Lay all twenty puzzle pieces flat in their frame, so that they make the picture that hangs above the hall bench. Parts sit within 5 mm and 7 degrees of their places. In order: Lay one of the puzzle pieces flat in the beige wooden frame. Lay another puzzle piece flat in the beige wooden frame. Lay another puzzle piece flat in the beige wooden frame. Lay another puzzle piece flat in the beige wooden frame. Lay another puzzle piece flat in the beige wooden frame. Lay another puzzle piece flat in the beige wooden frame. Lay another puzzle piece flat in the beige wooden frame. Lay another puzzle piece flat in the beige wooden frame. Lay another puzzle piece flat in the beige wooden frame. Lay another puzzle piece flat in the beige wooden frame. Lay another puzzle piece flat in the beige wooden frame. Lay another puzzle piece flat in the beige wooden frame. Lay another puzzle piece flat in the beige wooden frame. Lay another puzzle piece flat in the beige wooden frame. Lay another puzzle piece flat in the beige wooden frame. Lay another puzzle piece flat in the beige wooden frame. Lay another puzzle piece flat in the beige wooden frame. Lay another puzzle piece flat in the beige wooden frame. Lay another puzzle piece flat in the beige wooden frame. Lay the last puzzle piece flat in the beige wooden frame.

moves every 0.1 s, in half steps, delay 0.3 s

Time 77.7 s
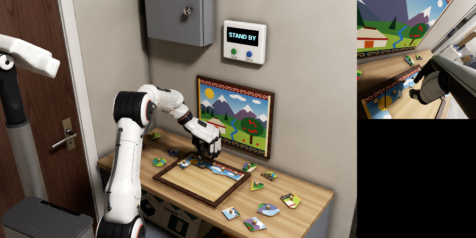C527 R525719593501600499599499483011t522544677i522589678m509562605r486557594l470555585e462618502

R580502446500484496500
R579506445500484496500
R578510447501484498500
R581510449501486498500
R573510456500486496500
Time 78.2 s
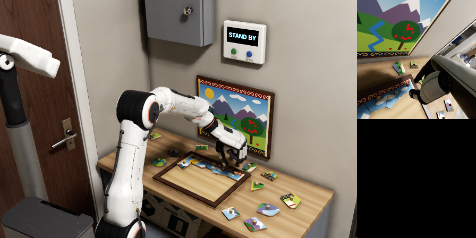C527 R549719580502600499600498499011t522544677i522589678m508562605r486557594l470555585e467615492

R553512468500490496500
R530512483502494497500
R513516493
R501514498
hold
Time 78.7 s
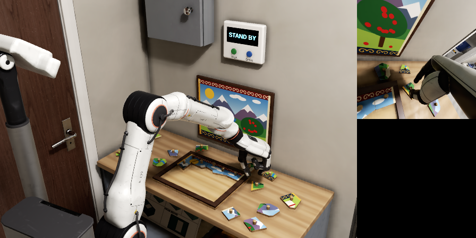C527 R567723569503600499599497512010t522544677i522589678m508562605r486557594l470555585e472615488

R498500499
hold
hold
hold
hold
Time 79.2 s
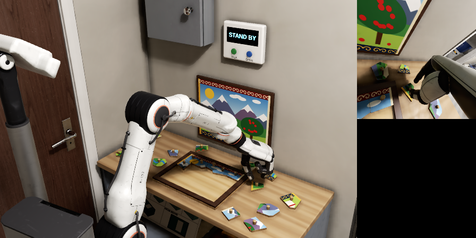C527 R568725569504600500599496512010t522544677i522589678m508562605r486557594l470555585e473615489

R498498499
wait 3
R496514495
R495530493t500504499i500498500
R496532495t500506499i500496500
R499522497t500506500i500496500
R499512497500500500500i500496500
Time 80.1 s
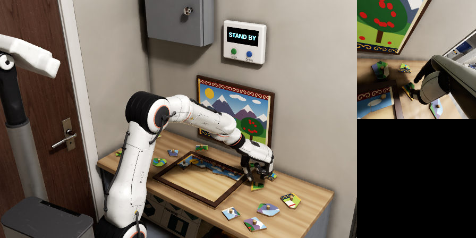C527 R567729568504600500599496512010t522544677i522589678m508562605r486557594l470555585e473616490

R499506497t499503500i500496500
Rt499504500i500496500
Rt499505500i500495500
Rt500505500i499500500
R499502497t500507500i500501500
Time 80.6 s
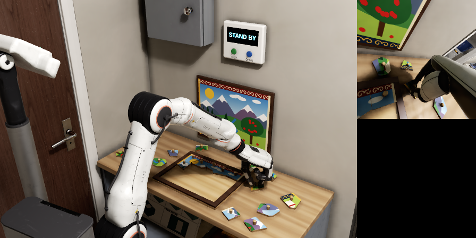C527 R567732568504600500599496512001t522551677i522583678m508562605r486557594l470555585e474616491

Rt500503499i500497499
Rt500506498i501492498m500499498r500501498l500500499
R501502498t501506497i502489497m501500495r500500496l501500496
R501498498m501500495r500500496
R499492497t500508498i501492498m500500495r500500496l501501496
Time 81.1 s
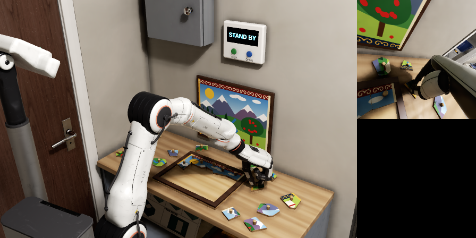C527 R567732568504600500599496512000t521553677i522583679m508562605r486557594l470555584e474616491

R499486497i501493498m500500496r500500496l501501496
R498474499m500500496r500500496
R492464502500502500500m500500496r499501496l500501497
R467458509500506500500t502508497m500500496r499501496l500501497
R440460521500510500500m500500496
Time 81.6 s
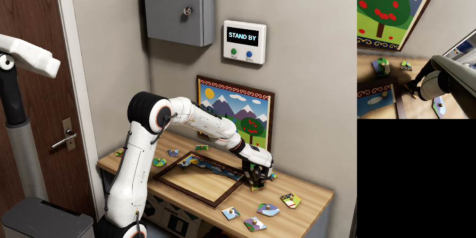C527 R567730568504600500599496512000t521553677i523581678m509563597r487557587l471556578e473616490

R416462531498514499500m500500496r500501497l500501498
R403468538497516501500
R394476542499516502500
R395488540499516502500t501508498r500502499
R394494542499516502500
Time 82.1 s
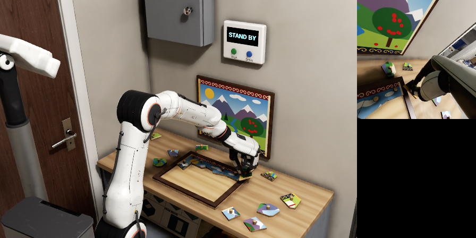C527 R550719575505600500600495502000t521553677i523581678m509563592r486558582l469558574e465613489

R393498543498516503500
R395500540498518503500
R399500537500518504500
R398506539501516503500
R397512541499516502500
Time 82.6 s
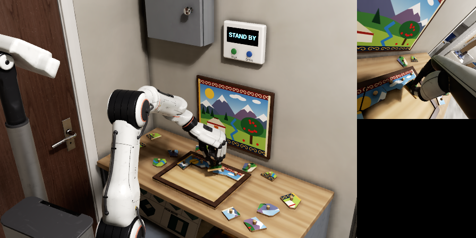C527 R521717586505600499599495485000t521553677i523581678m509563591r486560582l469558574e458615495

R397516541498516503500
R404518540500516504500
R425524531501512503500
R450528520499510502500
R476526507
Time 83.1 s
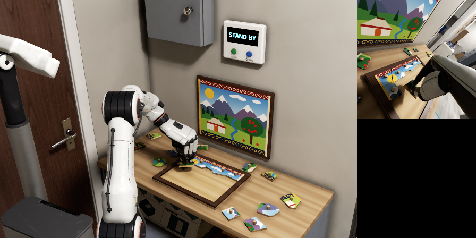C527 R493720597504600498595495470000t521553677i523581678m509563591r486560582l469558574e451621508

R496520500
R502510497
hold
hold
R497498496502510501500
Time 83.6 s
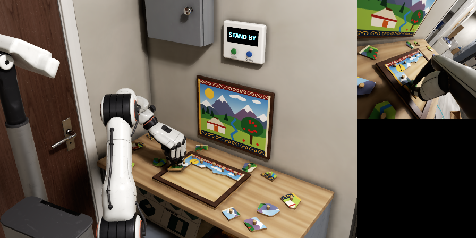C527 R487727600504600497594495465000t521553677i523581678m509563591r486560582l469558574e449625514

R497500494502520501500
R498502495500514500500
R502506497t503508498i501494498
R501508498
R499508497
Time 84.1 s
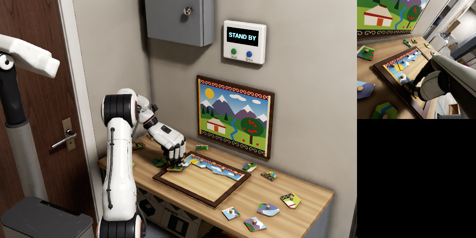C527 R486727599503600498590496457000t521553677i523581678m509563591r486560582l469558574e449626515

R498506499
R500502500
R501500503
R500500504
R499502502
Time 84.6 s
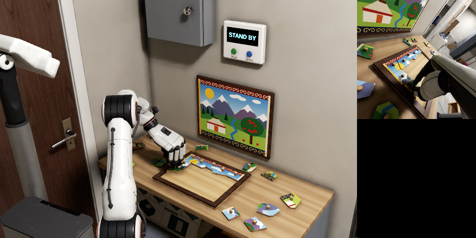C527 R486729599503600497590496457000t522553677i523581678m509563591r486560582l469558574e449627516

Rt501506499i501495499
Rt500502500i500498500
Rt500499500i500500499
Rt500498500i500501500
Rt501497500
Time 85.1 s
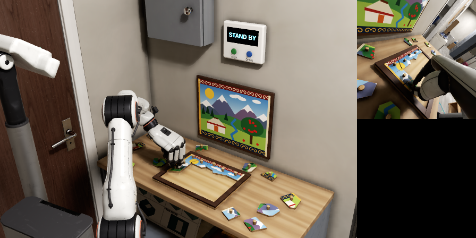C527 R486730600503600497590496457000t522553677i523582679m509563591r486560582l469558574e449628517

Rt501497500i500502500
R500494496t500492500i499505499m500500502r500499502l500499502
R500488496t499491500i498507499m500500503l500500504
R503480495t499494500i499505500m500499510r500496505l500499505
R518468492t499499499i499501500r500498508l500499505
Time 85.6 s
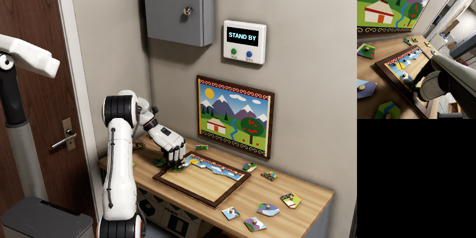C527 R485729600503600497590496457003t522549677i523585678m509563592r486560582l469558575e449628517

R539460480500498500500i500499500m499501506l500499503
R570462461500496500500t500501500m499500503r500501505l500500502
R594472447500494500500m500500503r500500503l501500502
R610480438500494500500m500500503r500500503l501500502
R614486435500494500500m500500503
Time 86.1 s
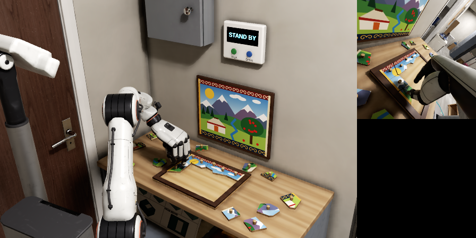C527 R494722596503600497591496459010t521544676i522589678m509562601r486557591l469557581e452623511

R616490436501494498500l500499502
R613492437499494497500
R615494438499494497500
R613496442501494498500
R614498440499494497500l501500500
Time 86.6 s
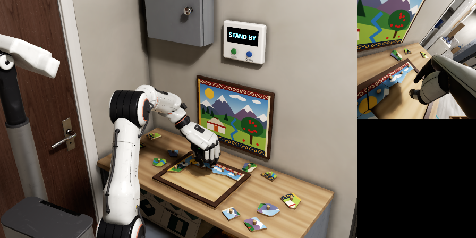C527 R525718580502600498594497465010t521544677i522589678m509562605r486557594l469556584e460616498

R616502436500494496500
R616506436500494496500
R615508438501494498500
R614508440501494498500
R612508439500494496500
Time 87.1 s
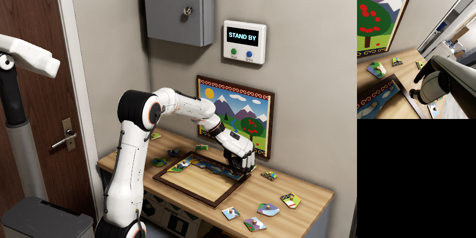C527 R556719563502600498596497471010t521544677i522589678m509562605r486557594l470556584e469615491

R615510438500496496500
R612508443500496496500
R587510455500496496500
R557510468500496496500
R525512484
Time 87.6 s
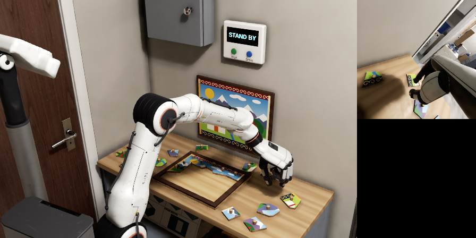C527 R587722548502600498597498476010t521544677i522589678m509562605r486557594l470556584e481618489

R507516495
hold
R497502501501500498500
hold
hold
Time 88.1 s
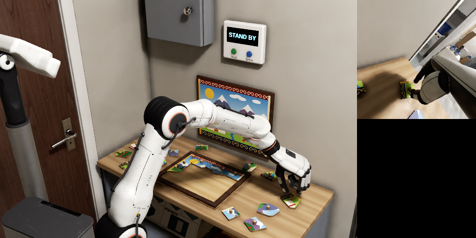C527 R596726544503600498597496478010t521544677i522589678m509562605r486557594l470556584e485620489

R498514499
R498528499t500504500i500497500
R498530499t500506500i500495500
R498522499
R497514498t500505500i500495500
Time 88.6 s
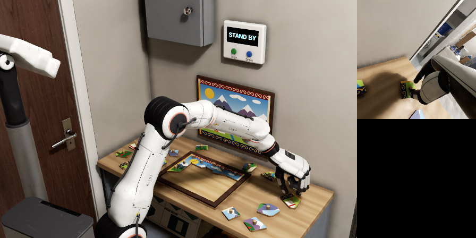C527 R595729544503600498597496478009t521545677i522588678m509562605r486557594l470556584e486621490

Rt500505500i501495500
Rt500505500i500495500
R499502497t500503500i500499500
Rt500504498i500496498m500500499r500500499
Rt501507497i501493497m500500496r500500496l500500496
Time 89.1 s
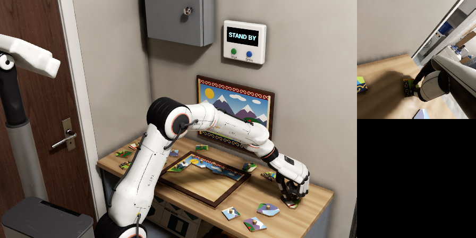C527 R595732544504600498597496478000t521552677i523582679m509562605r486557594l470556584e487621491

Rm500499495l501500496
Rt501507498i501493498m500500495r500500496
R498498499m500500495r500500496l501501497
R498496499m500500496r500500496l500501497
R498490499m500500496r499500496l500501497
R498484499m500500496r499501496l500501497
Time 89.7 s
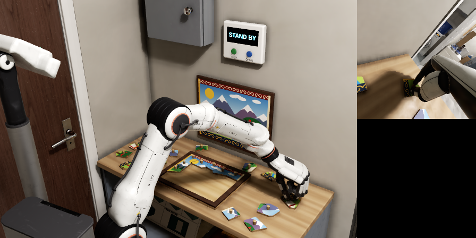C527 R595732544503600498597496478000t521552676i523581678m509562600r486557590l470556580e487621491

R497474498500498500500
R490466501500494500500m500501496r500501497l500501497
R465458510500482500500
R436458524500466500500r500502498
R412460534500452500500
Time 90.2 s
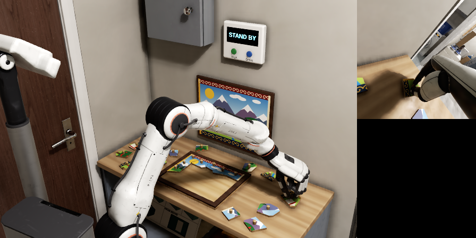C527 R595728544504600498598496479000t521552677i523581678m509562594r486557584l470558576e484620489

R394466542500444500500
R386476544502442501500r499502499
R383486545501442503500
R383492545501442503500
R387494542503444504500
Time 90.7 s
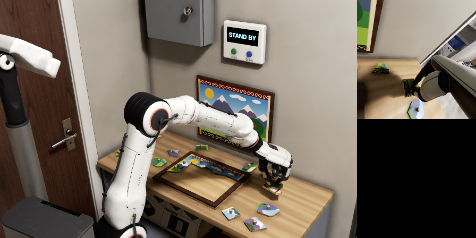C527 R574719553505600499598495518000t521552677i523581678m509563592r486559582l469558574e467611478

R396496538503448504500
R409496536503452504500
R412498535502454505500
R412500534502456505500
R413502532502458505500
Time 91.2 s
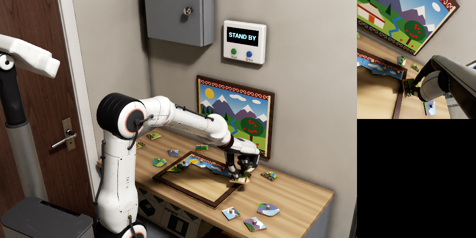C527 R544717565506600501576495564000t521552677i523581678m509563592r485560581l469558574e456608469

R410500534503456504500
R404502536501452503500
R398504539501450503500
R392506541502448505500
R386510544502444505500
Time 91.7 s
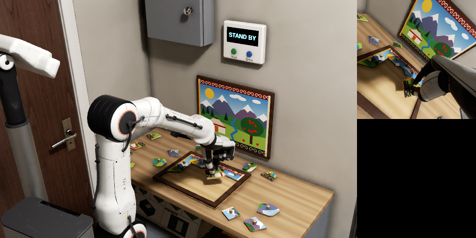C527 R520717575504600502543496590000t521552677i523581678m509563592r485560581l469558574e453607466

R392510545502442505500
R404514540502446505500
R428522531502458505500
R454528520502472505500
R479526509502486505500
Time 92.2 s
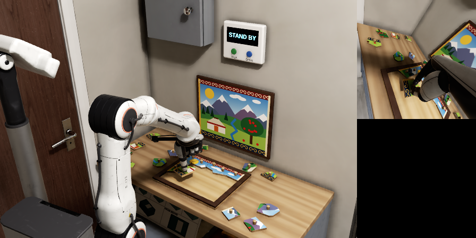C527 R490720587503600503493497600000t521552677i523581678m509563592r485560581l469558574e455608471

R495518502503496504500
Rt501506499i501495499
R501500498t500505499i500496499m500500501r500500501l501500501
Rm500499502r500499503l501499502
Rm500499503l501499503
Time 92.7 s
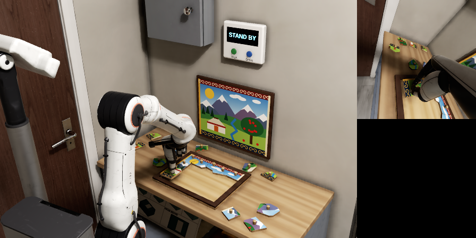C527 R481726591501600503475497597000t521552677i523581678m509563592r485560581l469558574e457609477

R502500497502502501500t501505499m500499503r500499503
R504502493502506501500
R506502494500510500500
R503504495
R499506497
